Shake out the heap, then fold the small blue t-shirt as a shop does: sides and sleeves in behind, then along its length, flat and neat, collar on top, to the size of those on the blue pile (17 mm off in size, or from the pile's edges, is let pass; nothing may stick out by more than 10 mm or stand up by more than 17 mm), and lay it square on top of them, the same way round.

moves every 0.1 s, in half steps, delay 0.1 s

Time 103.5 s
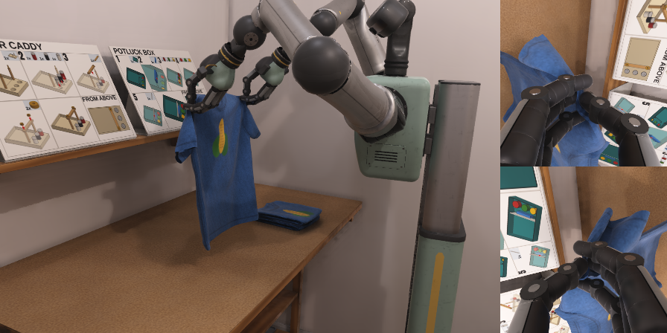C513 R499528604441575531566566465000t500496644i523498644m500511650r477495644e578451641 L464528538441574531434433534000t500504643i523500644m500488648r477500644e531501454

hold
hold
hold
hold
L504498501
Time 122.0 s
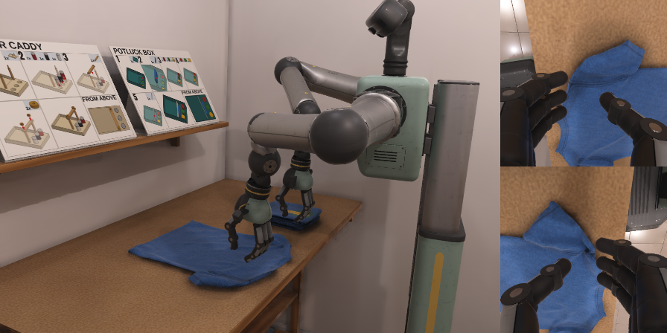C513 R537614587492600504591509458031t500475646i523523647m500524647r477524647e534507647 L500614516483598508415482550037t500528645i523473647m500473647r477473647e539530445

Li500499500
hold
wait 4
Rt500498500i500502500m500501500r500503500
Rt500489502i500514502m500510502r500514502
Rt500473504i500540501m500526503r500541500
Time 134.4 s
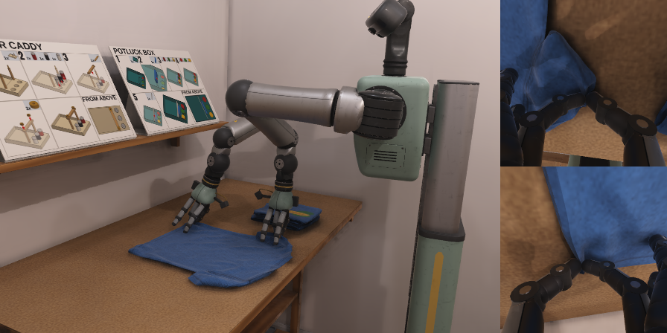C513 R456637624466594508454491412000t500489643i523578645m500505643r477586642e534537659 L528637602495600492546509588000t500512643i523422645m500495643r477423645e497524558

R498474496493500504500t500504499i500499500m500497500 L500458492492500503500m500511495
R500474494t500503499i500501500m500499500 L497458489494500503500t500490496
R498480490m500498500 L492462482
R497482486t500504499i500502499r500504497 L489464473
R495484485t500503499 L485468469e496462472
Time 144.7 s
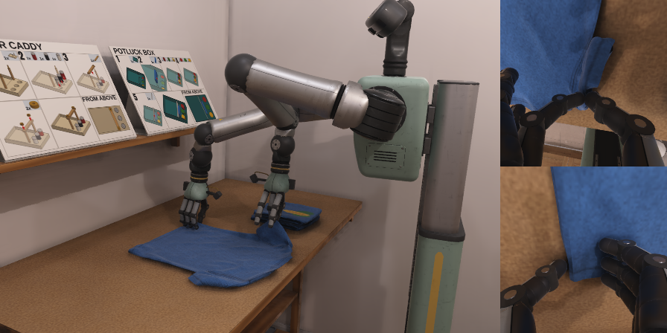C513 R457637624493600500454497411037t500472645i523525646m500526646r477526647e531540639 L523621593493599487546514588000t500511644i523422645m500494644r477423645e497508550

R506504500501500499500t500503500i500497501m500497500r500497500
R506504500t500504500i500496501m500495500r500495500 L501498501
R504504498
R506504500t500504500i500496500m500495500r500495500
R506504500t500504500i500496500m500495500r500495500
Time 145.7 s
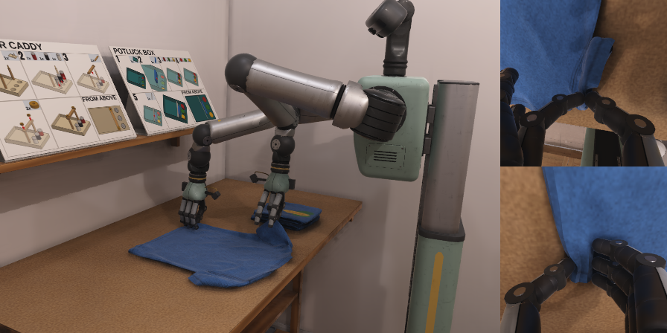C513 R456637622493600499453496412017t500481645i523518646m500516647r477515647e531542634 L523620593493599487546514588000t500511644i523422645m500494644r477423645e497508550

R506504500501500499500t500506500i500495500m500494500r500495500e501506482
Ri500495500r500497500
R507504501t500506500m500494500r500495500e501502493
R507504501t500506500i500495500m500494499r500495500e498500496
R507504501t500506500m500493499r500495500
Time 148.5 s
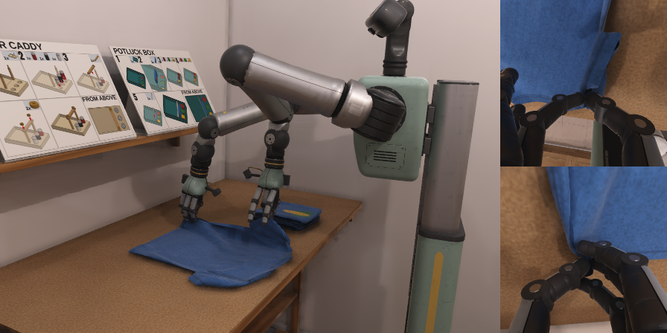C513 R454629617482598506454497411000t500498644i523502644m500515649r477494643e530533641 L517614581494599489546512588000t500511644i523422645m500494644r477423645e495503534

R492496479504500507500 L486500468503500500500
R494498480506500505500 L485504469503500500500
R492498482504500504500 L485506469
R492500482503500506500 L485508469501500499500
R495502485503500506500 L485512472e499504460
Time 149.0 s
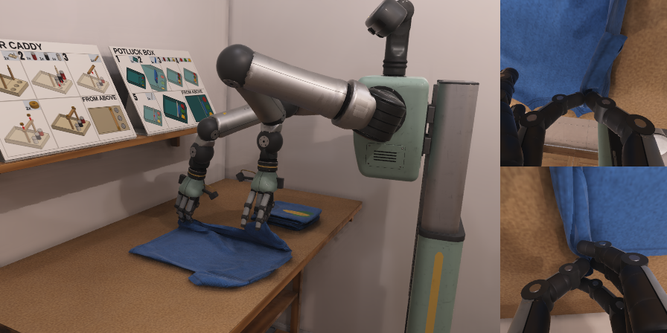C513 R451629611478597510454499411000t500498644i523502644m500515649r477494643e530533634 L512615572495600492546509588000t500511644i523422645m500494644r477423645e494503521

R498502487504500504500 L488512478503500500500
R498502490503500503500 L491510480
R500502494503500503500 L495508485
L498504493
L500500500500500500500
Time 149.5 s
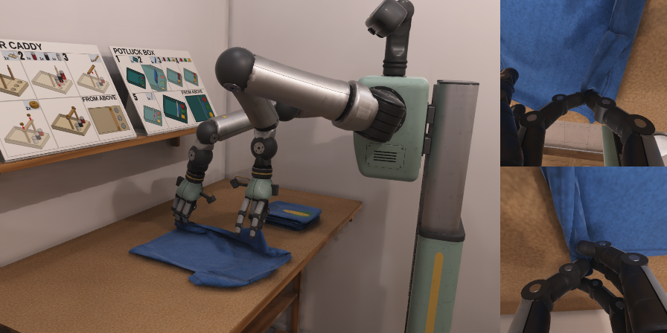C513 R449630608474596513454500411000t500498644i523502644m500515649r477494643e530535629 L509618566496600494546507588000t500511644i523422645m500494644r477423645e494505512

L503498503
R504498501
hold
hold
hold
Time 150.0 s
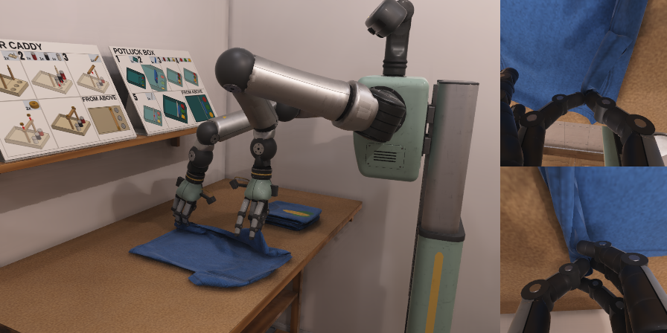C513 R449630608474596513454500411000t500498644i523502644m500515649r477494643e530535629 L509618566496600494546507588000t500511644i523422645m500494644r477423645e494505512

L503498503
hold
hold
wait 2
Re503516497
Re503526497
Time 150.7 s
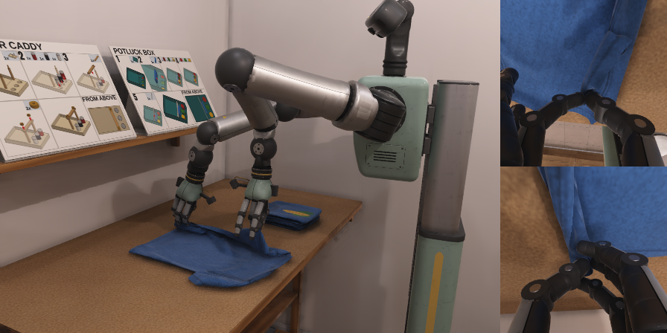C513 R449630608474596513454500411000t500498644i523502644m500515649r477494643e530535629 L509618566496600494546507588000t500511644i523422645m500494644r477423645e494505512

Re503530494
Re504528496
Re504528496
hold
Re504520498
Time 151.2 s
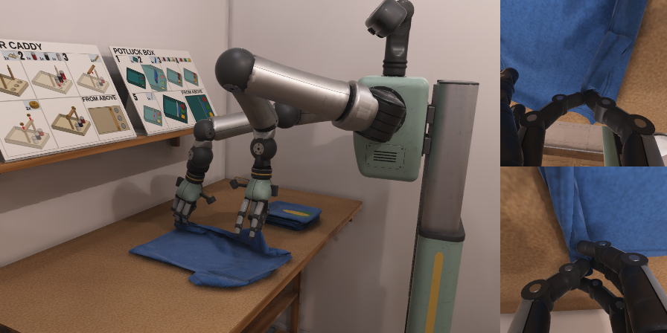C513 R448630608474596513454500411000t500498644i523502644m500515649r477494643e531542630 L509618566496600494546507588000t500511644i523422645m500494644r477423645e494505512

Re504526501
Re504524501
Re504522501
Re506524503
Re506524505
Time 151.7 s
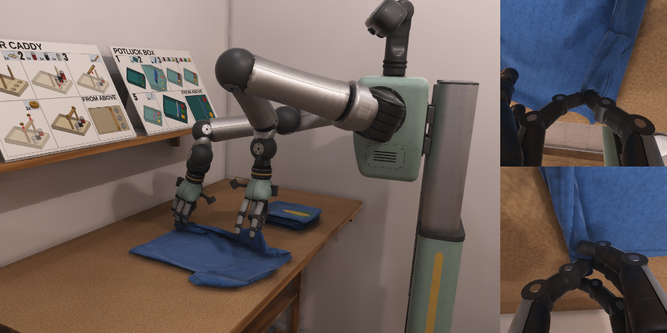C513 R449630608474596513454500411000t500498644i523502644m500515649r477494643e532548631 L509618566496600494546507588000t500511644i523422645m500494644r477423645e494505512

Re506524505
Re507528504
Re509530505
Re510532504
Re511534502
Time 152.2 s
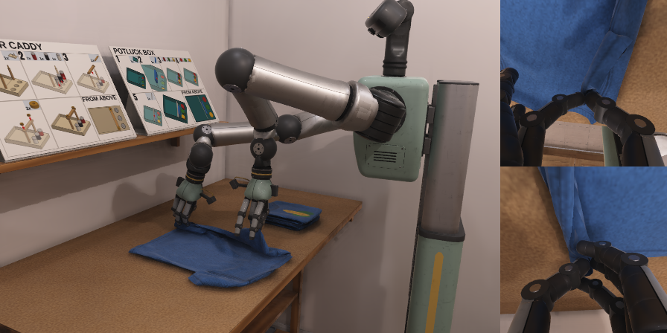C513 R449630608474596513454500411000t500498644i523502644m500515649r477494643e534555634 L509618566496600494546507588000t500511644i523422645m500494644r477423645e494505512

Re514538500
Re516538498
Re518540495
R503498500e518538495 L503500500
R503500497e510520495 L498504493501500499500
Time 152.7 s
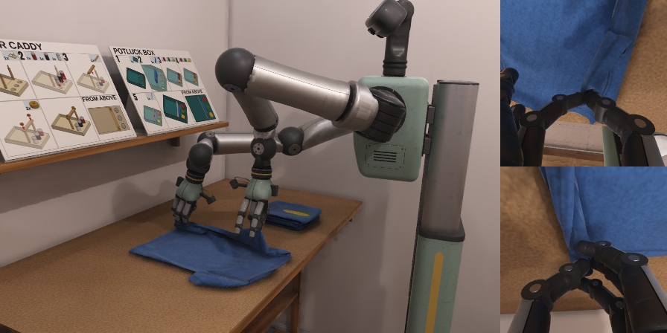C513 R449630608474596513454500411000t500498644i523502644m500515649r477494643e538566634 L509618566496600494546507588000t500511644i523422645m500494644r477423645e494505512

R501502496 L495508485
R498502493500500503500 L491512478
R497502492500500503500 L488518475e497526462
R497504492500500503500 L486520474503500500500e501540455
R498506490 L489520473e503532459
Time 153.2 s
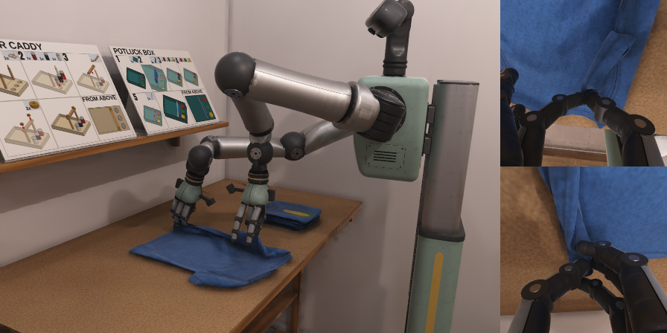C513 R448631606474596513454500411000t500498644i523502644m500515649r477494643e539569632 L506621561497600495546506588000t500511644i523422645m500494644r477423645e494509506

R500506492503500503500 L489522473e503526467
R500504492 L489524476e503532465
R500504492501500501500 L492526479501500499500e505542466
R498504493501500501500 L494522483e505530469
R501504496 L495518487
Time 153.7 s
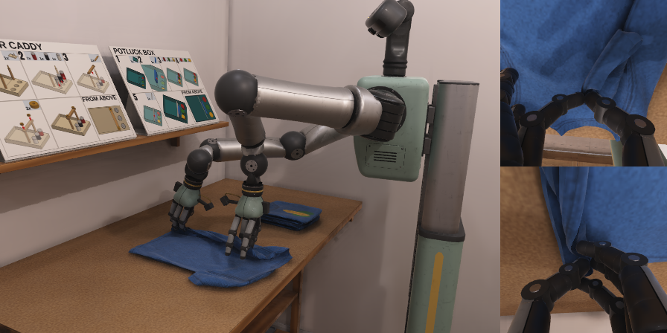C513 R447633604472595515454500411000t500498644i523502644m500515649r477494643e539568631 L503627555497600496546505588000t500511644i523422645m500494644r477423645e495518495

R504504498501500501500 L498514493501500501500
L500506497
R503498500500500500500
hold
L503498503
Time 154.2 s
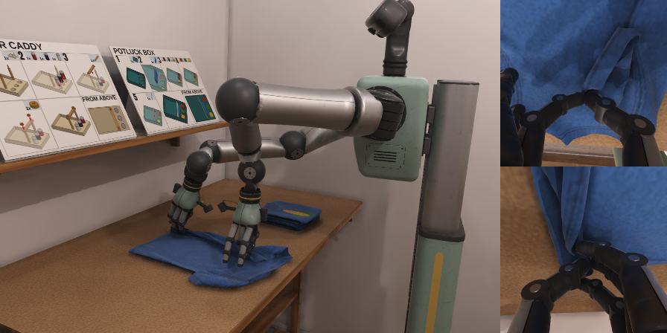C513 R446634603472595516454501411000t500498644i523501644m500515649r477494643e539567630 L502631552498600497547503588000t500511644i523422645m500494644r477423645e496521492

hold
hold
hold
R503498503
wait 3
R504498504 L504500504
R507500507 L504502507501500499500
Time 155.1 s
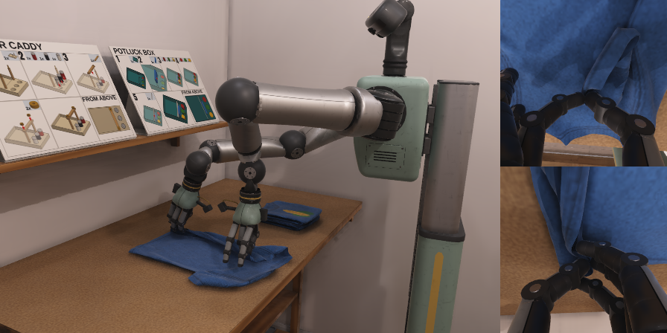C513 R446634603472595516454501411000t500498644i523501644m500515649r477494643e539567630 L502631552498600497547503588000t500511644i523422645m500494644r477423645e496521492

R507500507 L505502510
R506500505 L506502508
R507498504 L507502510
R509500505 L506500508501500499500
L504500507
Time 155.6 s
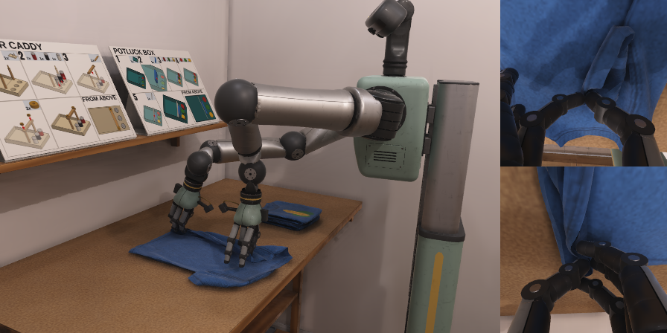C513 R447634604472595516454501411000t500498643i523501644m500515649r477494643e539569631 L503632554498600498547502588000t500511644i523422645m500494644r477423645e495522494

R503498503
hold
hold
hold
L501498499
Rt500508496i500501501m500486495r500503501 Lr500499500
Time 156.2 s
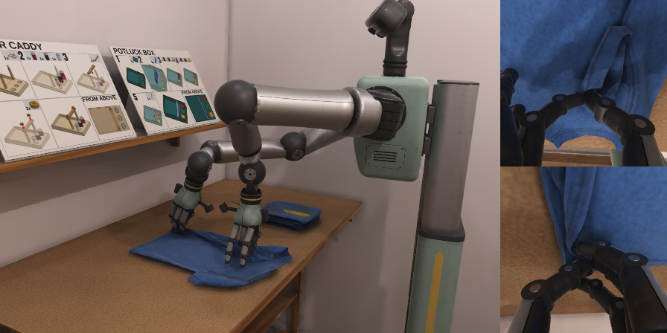C513 R447634604472595516454501411000t500498643i523501644m500515649r477494643e540569631 L503633555499600499547501588000t500511644i523422645m500494644r477423645e495522494

R503496500t500498499i500505502m500491497r500511503 L501498499t500492497i500494497m500509497r500493497
R501496499499500501500t500495501i500505503m500491498r500512503 L500498497t500499499i500486492m500500501r500486492
R503498497t500491501i500508502m500495497r500513502 L501498496t500504501i500483490m500493503r500486492
R503498497t500494501i500504501m500493497r500506501 L501498496i500481487r500484489
R501496496497500500500t500491501i500505501m500498498r500507501 L500498497t500507501m500490502r500486490
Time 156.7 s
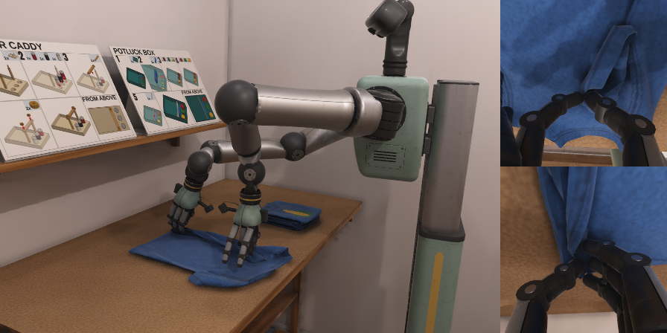C513 R447634604471595515454500411002t500491644i523508646m500511647r477506646e540569631 L503633554499600499547501588003t500512644i523407637m500491646r477409638e496522493

Rt500494501i500502501m500499499r500503501 L500498497t500502500m500497500
R503496497499500501500t500492500i500504500m500504499r500506500 L500498497t500504500m500496500
R501496496497500503500t500499500i500502500m500503500r500502500 L498496496t500501500m500499500
R500496497t500498500i500505500m500506501r500505500 L498496496t500505500m500496500
R500494497496500502500t500500499i500503500m500504501r500503500 L500496497t500502500m500499500
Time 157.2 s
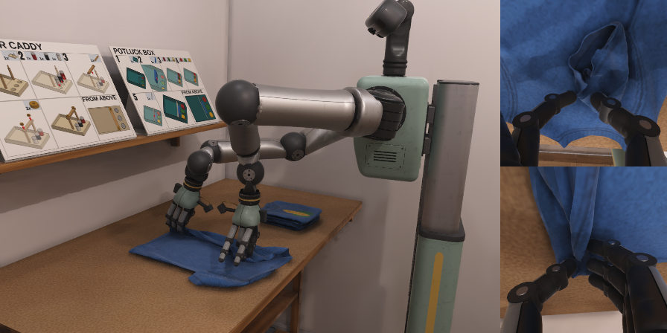C513 R446634603470595514454498411010t500483645i523512647m500511646r477512646e540569631 L502633553499600499547501588014t500517645i523398630m500485646r477397629e496522492

Rt500496500i500506500m500506501r500506500 L500494497t500505500m500496500
R503492500t500499500i500501500m500502500r500502500 L500490497t500501500m500499500
R504482501497500503500t500496500i500504500m500504500r500504500 L500480497t500504500m500495500
R506470500496500504500t500499500i500501500m500502500r500501500 L501470499t500501500m500498500
R504462501496500502500t500495500i500505500m500505500r500505500 L501462499t500505500m500495500
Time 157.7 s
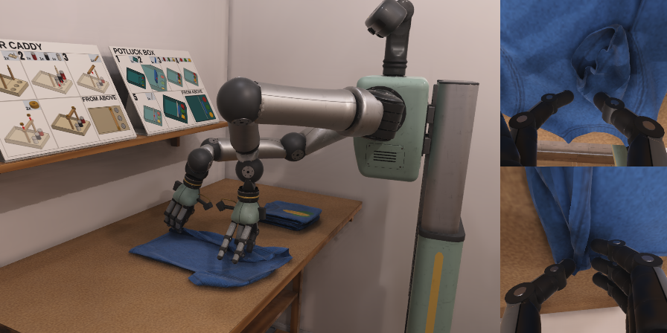C513 R446631602469594511454495412018t500481645i523517647m500517647r477517646e540569632 L501629552499600499547501588023t500521645i523398630m500480647r477397629e497521490

R504460501t500499500i500501500m500501500r500501500 L500460497t500502500m500499500
R510462501496500499500t500496500i500504500m500504500r500504500 L498462496t500505500m500496500
R517464499496500496500t500499500i500501500m500501500r500501500 L496464496t500501500m500499500
R527466501497500494500t500495500i500505500m500505500r500505500 L494466495t500504500m500496500
R534466502497500494500t500493500i500507500m500507500r500507500 L491466492500500500500t500506500m500495500e511480485
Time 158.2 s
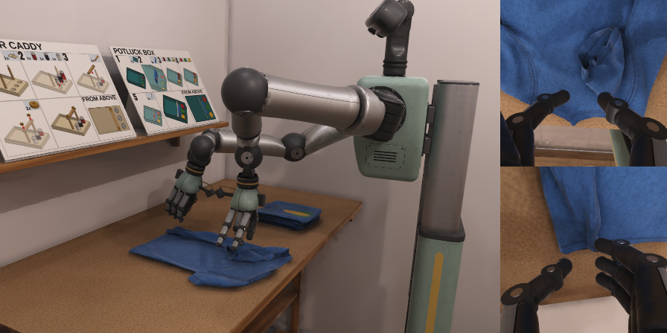C513 R447622602470595508454492412025t500478645i523521647m500521647r477521647e540570632 L500621551499600499547501588031t500525645i523398630m500476647r477397629e499515486

R526478502t500492500i500508500m500507500r500507500e494488495 L494478495m500495500e508486488
Rm500505500r500505500e482462510 Le503496497
Re477452519
Re479454519
Re482456516 L504498501
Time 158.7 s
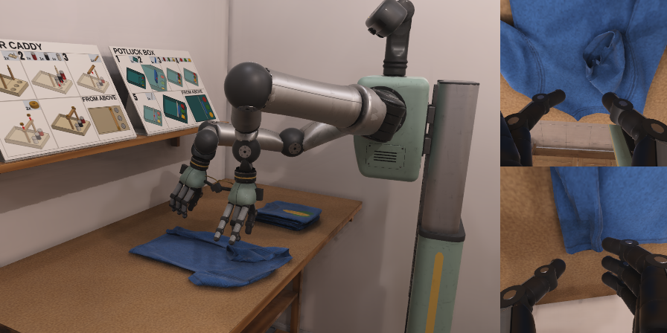C513 R451618602471596507454492412041t500470645i523529647m500528647r477528647e538566632 L499616549499600499547501588041t500531645i523398630m500471647r477397629e501513484

Re483458515
Re485460513
Re486460512
Re489464509
Re490464507
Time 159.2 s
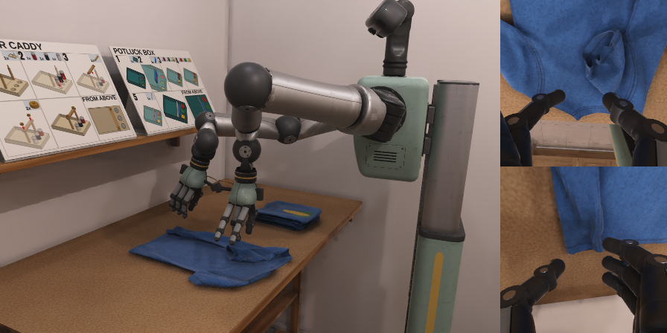C513 R452618602472596507453493412042t500469645i523529647m500529647r477529647e534555636 L499616549499600499547501588042t500531645i523398630m500471647r477397629e501513484

Re490462505
R504496501500498500500e490462502
Re492462503
Re493464502
Re493464496
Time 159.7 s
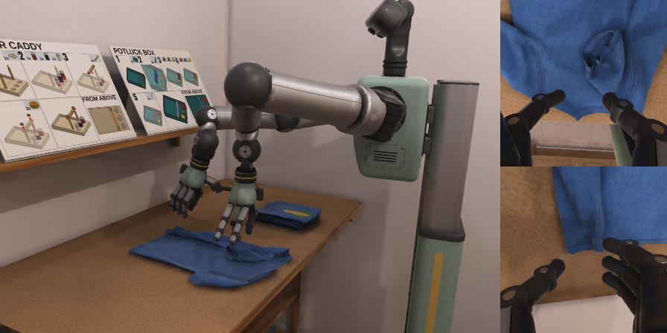C513 R452618602472596507454493412042t500469645i523529647m500529647r477529647e532546639 L499616549499600499547501588042t500531645i523398630m500471647r477397629e501513484

Re494466495
Re496464496
Re494460492
Re495462490
Re497462489
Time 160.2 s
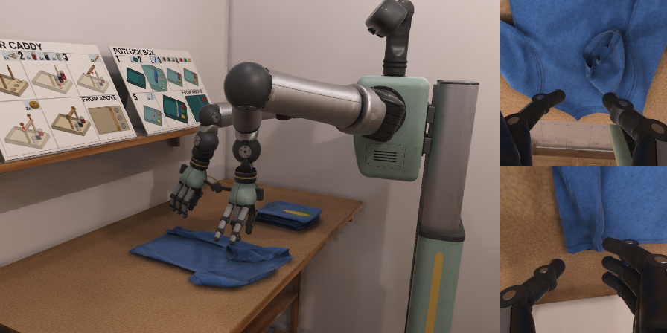C513 R452618602472596507454493412042t500469645i523529647m500529647r477529647e530536639 L499616549499600499547501588042t500531645i523398630m500471647r477397629e501513484

Re498464487 Le500500500
Re500466486 Le500500500
R520488502499500499500m500501500r500501500e502468504 L499490499m500499500
R544474503497500497500m500501500e504464534 L491476495m500499500
R565468506497500494500t500499500 L485468489501500501500t500501500
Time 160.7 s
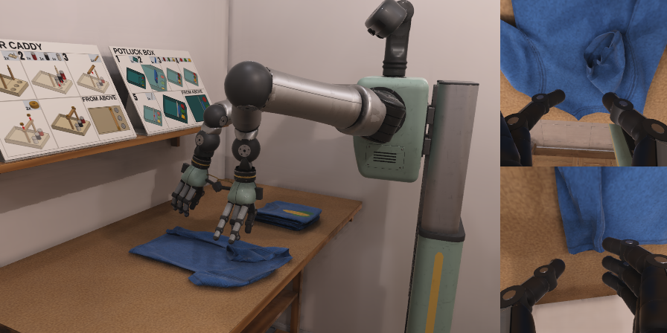C513 R454616602472596506454493412042t500469645i523529647m500529647r477529647e530525639 L498615549499600499547501588042t500531645i523398630m500471647r477397629e501512484

R577464506497500494500t500499500 L480466487503500500500t500500499
R578468507497500494500i500501500m500501500r500501500 L480470484t500501500m500499500
R574474506497500494500 L478472485
R562478506497500494500e511480535 L483478489
R551482507e511468521 L487484493
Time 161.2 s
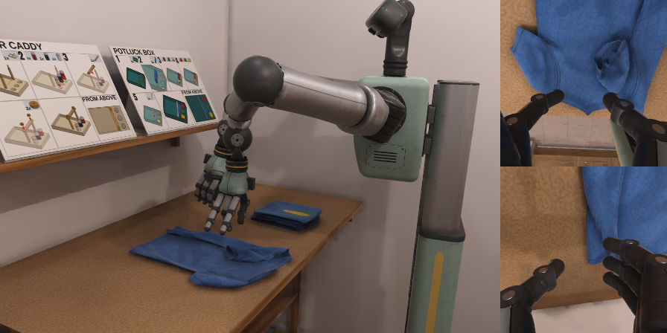C513 R473609603477597504454492412044t500469645i523530647m500530647r477530647e533518655 L492607545499600501546500589044t500532645i523398630m500470647r477397629e505510478

R533488503e507474510 L494490497
R516494501500500497500
hold
hold
L503498500
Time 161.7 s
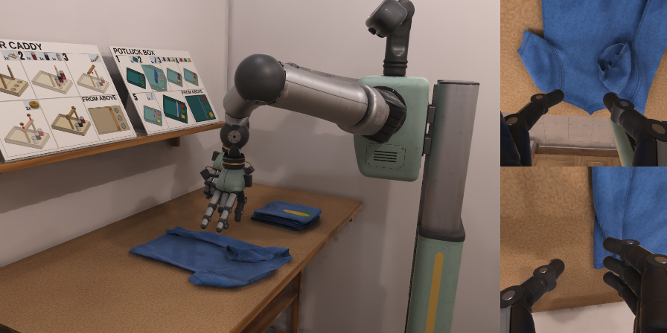C513 R479607604478598503453493412044t500469645i523530647m500530647r477530647e535512658 L491606544499600500547500589044t500532645i523398630m500470647r477397629e506509477

hold
Lt500501500
Lt500508502i500504503m500492502r500505504
Lt500522504i500513509m500481503r500513510
Lt500532502i500522514m500467501r500522514
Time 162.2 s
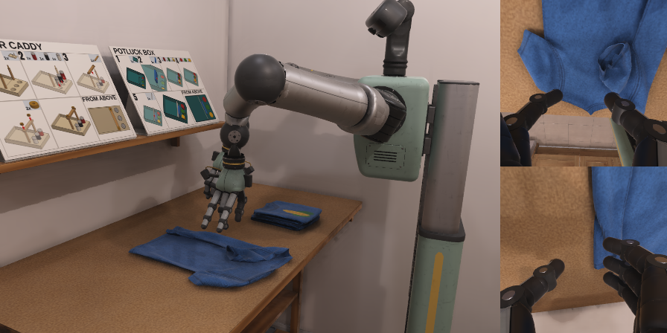C513 R479607604479598503453493412044t500469645i523530647m500530647r477530647e535512658 L491606544499600500547500589052t500535646i523400632m500466648r477400632e506509477

Lt500535498i500523513m500468499r500523513
hold
Lt500514497m500486497r500509504
Lt500508498
hold
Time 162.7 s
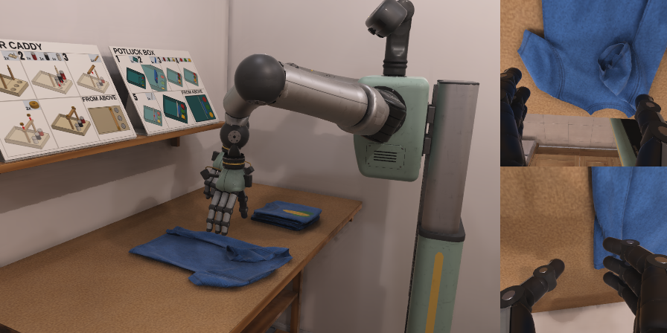C513 R479607604479598503453493412044t500469645i523530647m500530647r477530647e535513658 L491606544499600500547500589123t500571646i523425646m500430648r477424646e506509477

L503498503t500501499i500504500m500501499r500504500
L506500508500504500500t500499499m500502500r500503500
L510500515499508501500i500501500
L516502521497512503500t500497500i500503500m500504500r500503500
L518504525497514503500t500494500i500506500m500507500r500506500
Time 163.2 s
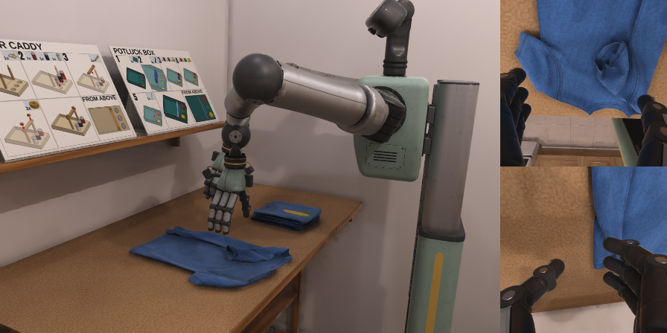C513 R479607604479598503453493412044t500469645i523530647m500530647r477530647e535513658 L492606546499600500550501587126t500573645i523429647m500428647r477429647e505508478

L516504526499516501500t500491500i500510500m500510500
L515504525499516501500t500490500i500505500m500505500r500505500
L515506522497516503500t500491500i500505500m500504500r500507500
L513508521497516503500t500493500i500505500m500505500r500509500
L513510521497516503500t500494500i500509500m500509500r500510500
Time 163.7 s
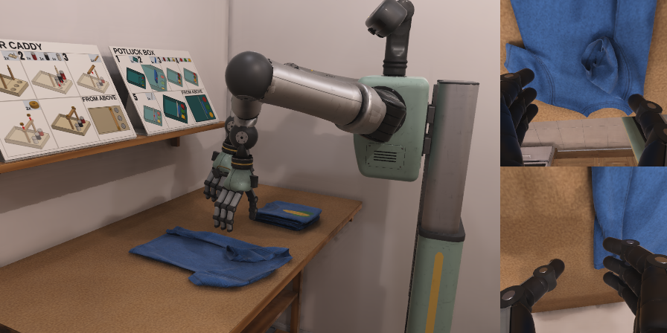C513 R479607604479598503453493412044t500469645i523530647m500530647r477530647e535513658 L495608552497600498563504578104t500561645i523439647m500439647r477439647e501507486

L512512519499516504500t500494500i500510500m500511500r500511500
L510514518499516504500t500494500i500511500m500511500r500511500
L512516517499516501500t500494500i500511500m500511500r500511500
L513516515499516501500t500493500i500512500m500511500r500510500
L512516514497516503500t500493499i500510500m500510500r500505500e490500529
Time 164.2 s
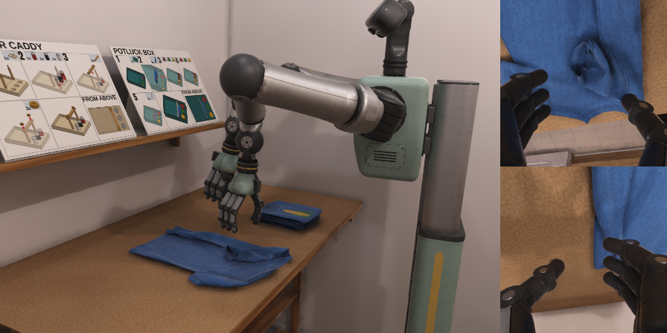C513 R479607604479598503453493412044t500469645i523530647m500530647r477530647e535513658 L498612557494600497574507567081t500553646i523454647m500454647r477455647e498508493

L510518512497516503500t500492499i500510500m500510500r500505500
L510520512497516503500t500491500i500505500m500505500r500506500
L510522510497516503500t500490500i500505500m500505500r500509500
L509522508497516503500t500490500i500506500m500506500r500511500
L507522507500516503500t500489500i500509500m500509500r500512500
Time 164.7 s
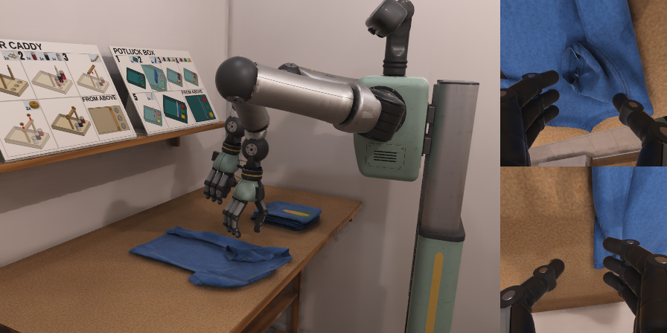C513 R479607604479598503453493412044t500469645i523530647m500530647r477530647e535512658 L500618560491599495583510555059t500542645i523465647m500465647r477465647e495510501

L504524507500516503500t500489500i500511500m500511500r500512500
L504524507497516503500t500488500i500512500m500512500r500512500
L504526507497516503500t500488500i500512500m500512500r500505500
L504526504497514503500t500487500i500507500m500506500r500505500
L504528501499512501500t500488500i500506500m500506500r500506500
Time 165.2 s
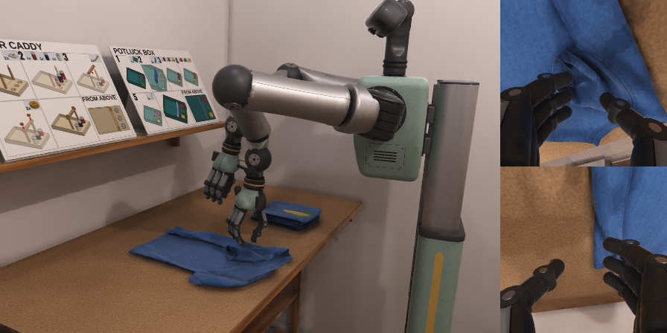C513 R479607604479598503453493412044t500469645i523530647m500530647r477530647e535512658 L501625562488599495590513542027t500526645i523481647m500481647r477480647e493514505

L503536500t500494500i500504500m500504500
L503542500i500501500m500501500r500501500
L504536501t500495498i500504499m500503499r500503499
L504524501t500497500i500501500m500502500r500502500
L503510500t500497499i500502499m500502499r500502499
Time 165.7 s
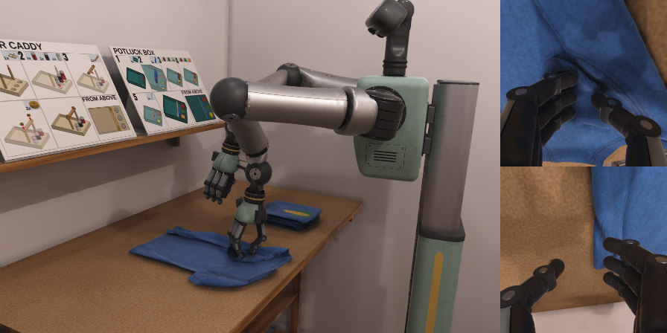C513 R479607604479598503453493412044t500469645i523530647m500530647r477530647e535512658 L501635562487599495592513538014t500517645i523486647m500485647r477485647e492521508

L501502501t500495498i500503499m500504499r500503499
Lt500493498i500505499m500504499r500504499
Lt500495498i500503499
Lt500498500
Lt500501500
Lt500502501i500499500m500499500r500499500
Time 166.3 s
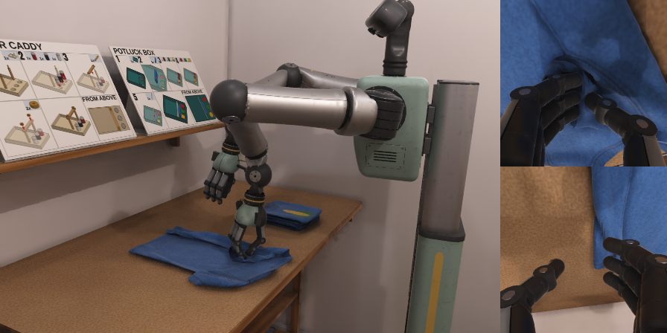C513 R479607604479598503453493412044t500469645i523530647m500530647r477530647e535513658 L501636562487599496592513538004t500511643i523489645m500489646r477489646e491522508

Li500499501r500499501
Lt500502501
Lt500502501i500499501r500499501
L500498500t500503501m500499500r500499500
L497498500t500506501i500495500m500495501r500495500
L496498499t500505501i500496500m500496501r500496500
L496498499501500499500t500506501i500496500m500496500r500496500
L496498499t500506501m500498500
L497498497500500497500t500507501i500496500m500496500r500496500
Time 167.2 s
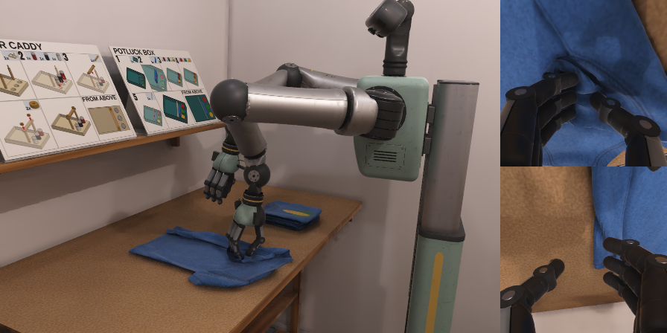C513 R479607604479598503453493412044t500469645i523530647m500530647r477530647e535512658 L500636562488599496592513538013t500516644i523485646m500485646r477485646e492522507

L497498497t500507501r500497500
L496498499t500507500i500496500m500496500r500496500
L494498497501500499500t500507500m500498500r500498500
L496500499t500507500i500496500m500496500r500496500
L497500497t500506500i500497500m500498500r500498500
